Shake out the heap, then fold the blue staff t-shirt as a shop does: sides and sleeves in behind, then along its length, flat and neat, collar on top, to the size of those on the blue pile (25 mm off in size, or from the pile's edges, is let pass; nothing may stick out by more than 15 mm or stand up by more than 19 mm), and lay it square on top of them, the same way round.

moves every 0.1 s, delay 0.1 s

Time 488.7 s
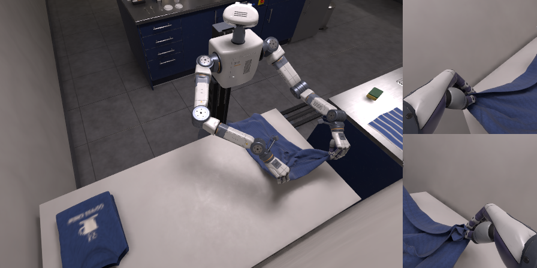C554 R606755366539590480555460427000t514536626i520551626m503551627r487546622l472549609e501715430 L677755396488590458484540590000t516461625i522449626m504452626r488453622l472451610e661745515

R491474504498504499500e487491500 L494474492497500499500
R491477504498504499500 L495476493
R492480505498503499500 L495479494498500499500
R492483504498503500500 L495483494498500499500
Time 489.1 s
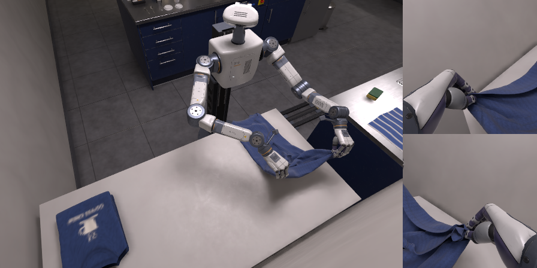C554 R602745367539589475550457425000t514536626i520551626m503551627r487546622l472549609e495712430 L675745393489589455484543589000t516461625i522449626m504452626r488453622l472451610e661741511

R495490503 L496490496
hold
L501500500
hold
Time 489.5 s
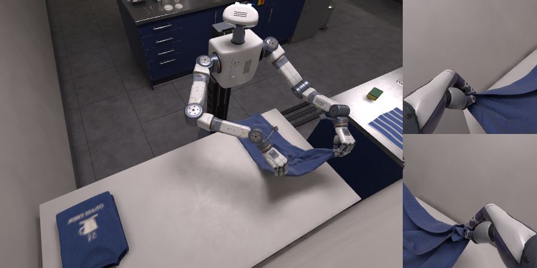C554 R601742368538588473549456425000t514536626i520551626m503551627r487546622l472549609e492711430 L674741391490588454485544588000t516461625i522449626m504452626r488453622l472451610e661740510

hold
hold
B500496500
B500485500
R499500499 B501470500
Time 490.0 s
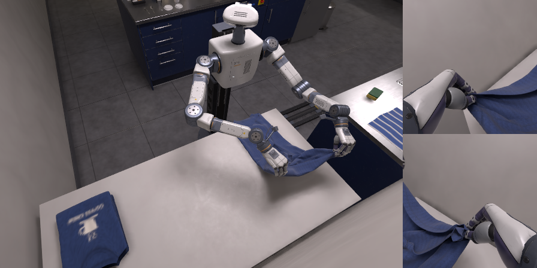C554 R601742368538588473549456425000t514536626i520551626m503551627r487546622l472549609e492711430 L674741391490588454485544588000t516461625i522449626m504452626r488453622l472451610e661739509

B501456500
B501448500
R496500499500500499500 B501446499
B501450499
